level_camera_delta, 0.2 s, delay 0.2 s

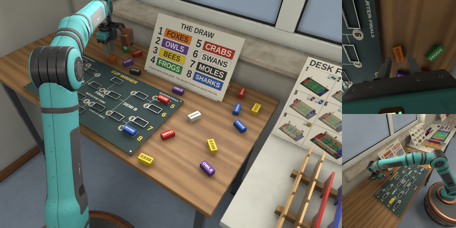R -301 703 1130, 0 100 0, 34 0 94, 42. Camera 1556, 0 71 70, 100 0 0

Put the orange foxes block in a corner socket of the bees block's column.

R501515499500499500500
